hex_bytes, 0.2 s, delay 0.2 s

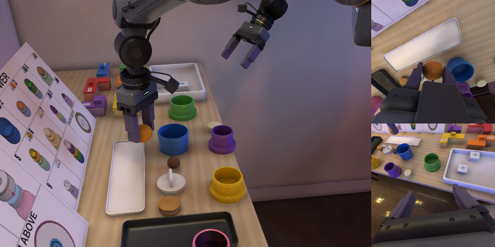R 147 412 1114, -61 71 -36, -51 0 86, 94. L -122 454 750, -1 100 0, 50 0 87, 51. Base. Camera 557, -2 50 86, 100 3 0

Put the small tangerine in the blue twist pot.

8008008008008008000007959C083080380281A7C8800800800
